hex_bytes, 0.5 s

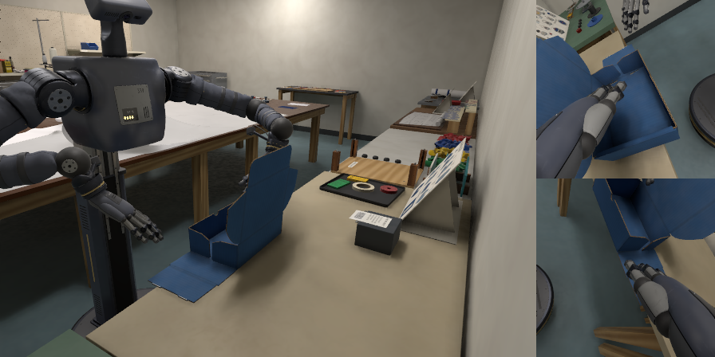R -371 459 790, -16 99 -2, 97 16 16, 30, tips 56 104 75, 27 144 97, 5 153 102, -18 145 98, -39 121 88. L -16 427 1056, -8 99 13, 37 -9 92, 29, tips 56 -104 74, 27 -143 97, 4 -153 102, -17 -145 98, -40 -123 85. Base. Camera 1347, 1 34 94, 100 -3 0

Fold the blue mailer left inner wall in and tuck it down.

800800800800800800B118008008008008008008008008008008008008008008008D574E81F6B5A4C4BFB218007FE7FE8008008008008008007F480380F800800800800800800
